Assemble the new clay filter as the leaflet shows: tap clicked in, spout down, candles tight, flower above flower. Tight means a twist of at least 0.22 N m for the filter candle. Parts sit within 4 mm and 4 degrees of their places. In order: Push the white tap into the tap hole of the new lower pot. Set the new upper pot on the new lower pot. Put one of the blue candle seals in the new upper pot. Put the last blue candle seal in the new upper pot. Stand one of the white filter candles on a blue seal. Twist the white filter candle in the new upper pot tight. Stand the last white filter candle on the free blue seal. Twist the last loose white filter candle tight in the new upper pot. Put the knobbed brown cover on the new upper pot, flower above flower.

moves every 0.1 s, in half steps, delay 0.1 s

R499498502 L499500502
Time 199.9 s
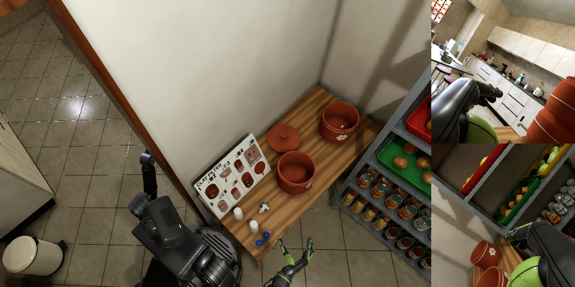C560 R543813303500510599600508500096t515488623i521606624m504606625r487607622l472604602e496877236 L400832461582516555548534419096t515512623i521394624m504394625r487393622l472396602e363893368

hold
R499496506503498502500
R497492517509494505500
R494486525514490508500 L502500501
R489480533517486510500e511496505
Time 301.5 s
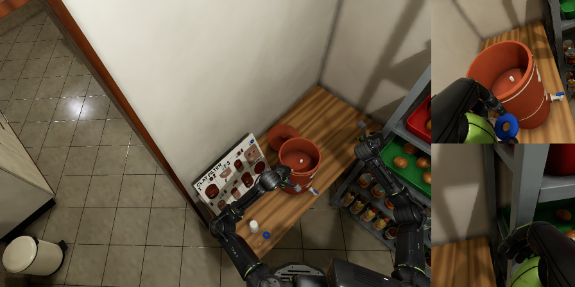C560 R637815417489581557598500519050t515514624i521579625m504579625r487580621l472582609e654804322 L545819373512599489462495408019t515476624i515429625m507455563r490458556l478458551e478810322

L558508587503464501500
L558508587503464501500
L558508587501464502500t502492499r500499500
L558510587501466502500
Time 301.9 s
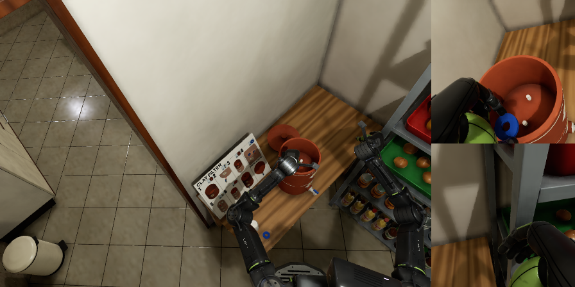C560 R637815417489581557598500519050t515514624i521579625m504579625r487580621l472582609e654804322 L559820392513599492488494401019t515476624i515429625m507455563r490458556l478458551e498805331

L554516584502466499500
L543540567502472499500
L529564547503480501500
L514576525503488501500
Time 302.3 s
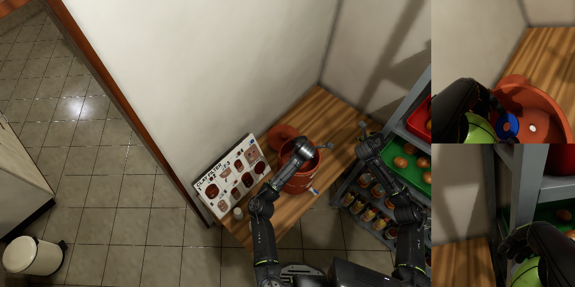C560 R638815417489581557598500519050t515514624i521579625m504579625r487580621l472582609e654804322 L570826409514599495511494401019t516476625i515429625m507455563r490457556l478458551e516802333

L500572506
L495554498
L497530497
L497514497
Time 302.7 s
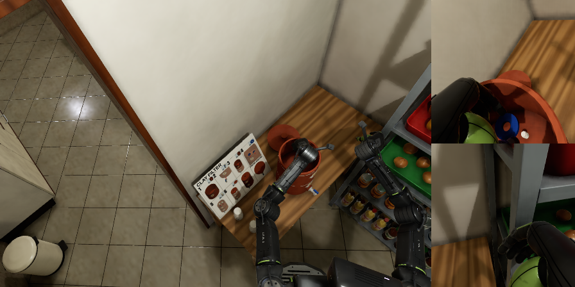C560 R637815417489581557598500519050t515514624i521579625m504579625r487580621l472582609e654804322 L572839411514599496514494401019t516476625i515429625m507455563r490457556l478458551e517807332

Lt500491498
hold
hold
hold
hold
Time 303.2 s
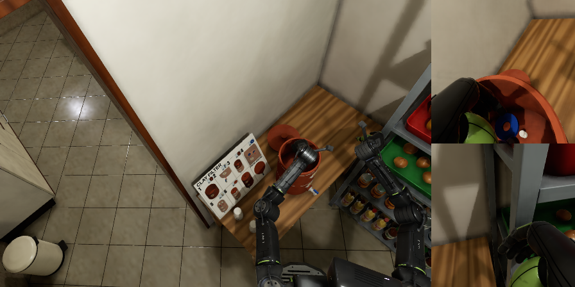C560 R638815417489581557598500519050t515514624i521579625m504579625r487580621l472582609e654804322 L571841411514599497514495401019t516476624i515429625m507455563r490457556l478458551e517808332

L496498495
L494498496
hold
hold
L499498496t499492498
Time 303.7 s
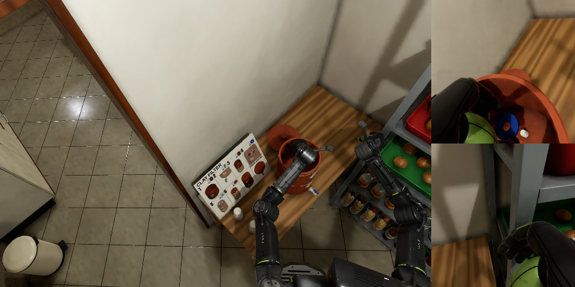C560 R637815417489581557598500519050t515514624i521579625m504579625r487580621l472582609e654804322 L571841411514599497514495401019t516476624i515429625m507455563r490457556l478458551e517808332

hold
hold
hold
hold
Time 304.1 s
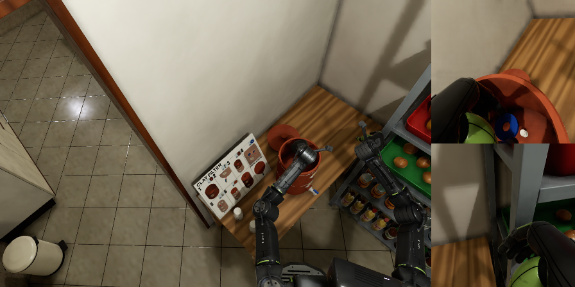C560 R638815417489581557598500519050t515514624i521579625m504579625r487580621l472582609e654804322 L571841411514599497514495401019t515476624i515429625m507455563r490457556l478458551e516808332

hold
L499512498
L499526498
L499542498e503512497
L500550500
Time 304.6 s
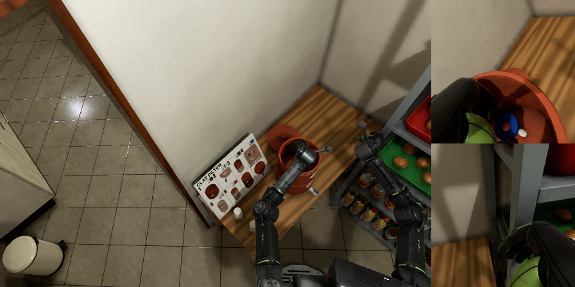C560 R638815417489581557598500519050t515514624i521579625m504579625r487580621l472582609e654804322 L571845411514599496514495401019t515476624i515429625m507455563r490457556l478458551e517810332

L498548501
L499538498
L499526498
L499518496
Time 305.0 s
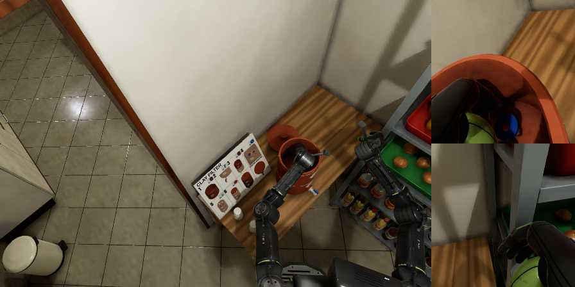C560 R637815417489581557598500519050t515514624i521579625m504579625r487580621l472582609e654804322 L571855412514599496514494401019t515476624i515429625m507455563r490457556l478458551e517814330

L499506496
hold
hold
hold
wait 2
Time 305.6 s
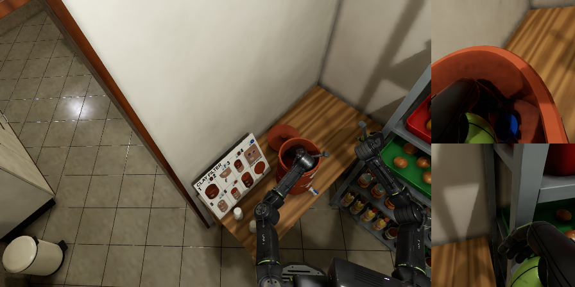C560 R638815417489581557598500519050t515514624i521579625m504579625r487580621l472582609e654804322 L571857412514599496514495401019t515476624i515429625m507455563r490457556l478458551e517815330

L499496496
hold
Lt502492499
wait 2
L497498499
L497500499
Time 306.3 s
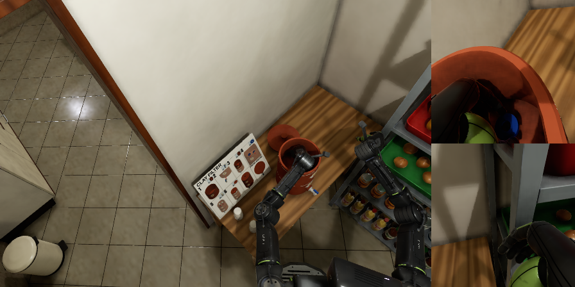C560 R638815417489581557598500519050t515514624i521579625m504579625r487580621l472582609e654804322 L571857412514599497514495401019t516477624i515429625m507455563r490457556l478458551e517815330

hold
L497500499
hold
Lt500491498
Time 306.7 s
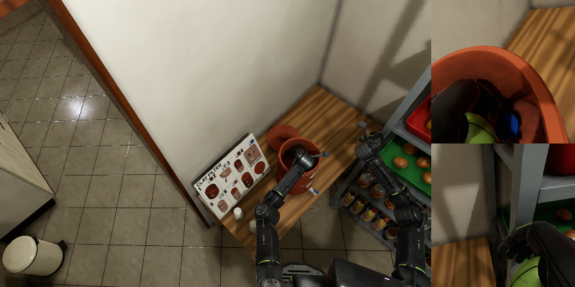C560 R637815417489581557598500519050t515514624i521579625m504579625r487580621l472582609e654804322 L571857412514599496514495401019t516477624i515429625m507455563r490457556l478458551e518815330

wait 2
L499500496
L499504496
L499508496
L499510496
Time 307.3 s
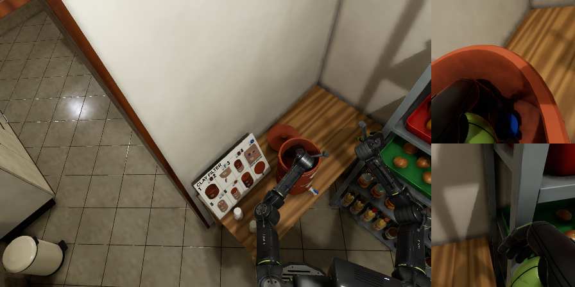C560 R637815417489581557598500519050t515514624i521579625m504579625r487580621l472582609e654804322 L571858412514599497514495401019t516476624i515429625m507455563r490457556l478458551e518815330

L497510497
L497512497
L499510496
L499508496t499492498
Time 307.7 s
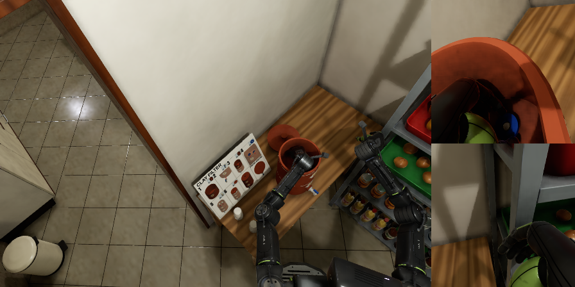C560 R638815417489581557598500519050t515514624i521579625m504579625r487580621l472582609e654804322 L571861412514599497514495401019t516476624i515429625m507455563r490457556l478458551e518816330

hold
hold
hold
Lt500496499i500505499
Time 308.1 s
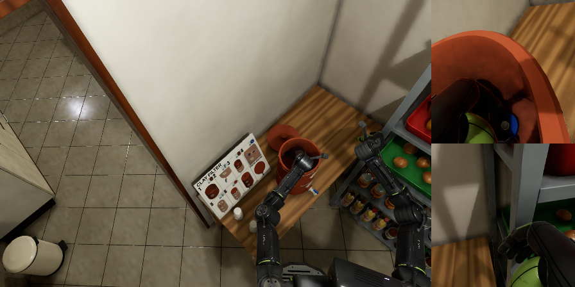C560 R638815417489581557598500519050t515514624i521579625m504579625r487580621l472582609e654804322 L571862412514599496514495401019t515477624i515429625m507455563r490457556l478458551e518817329

Lt501500500i500501500
Lt500502500i500498500
Lt500504500i500496500
Lt500506500i500494500m500501503r500501502l500501501
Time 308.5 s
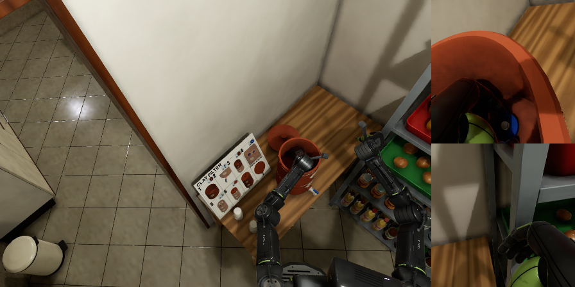C560 R638815417489581557598500519050t515514624i521579625m504579625r487580621l472582609e654804322 L571862412514599496514495401022t515478624i515428625m507455563r490457556l478458551e518817329

Lm500501507r500503503l501503503
Lm500502507r500501505l500501504
Lm500501507r500501503l500501503
L499490496m500500505r500500502l500501506
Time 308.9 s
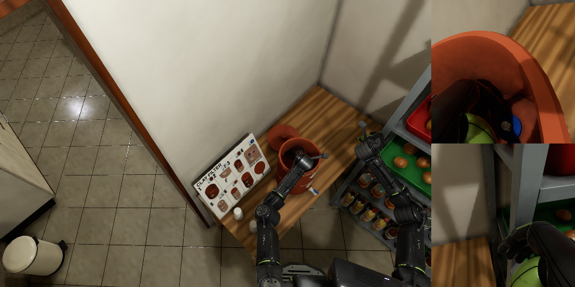C560 R638815417489581557598500519050t515514624i521579625m504579625r487580621l472582609e654804322 L571862412514599497514495401029t515484624i515423625m507457569r490459560l478460554e518817329

L499476496r500499504
L499454496m500499502r500500504
L500432496
L499414496
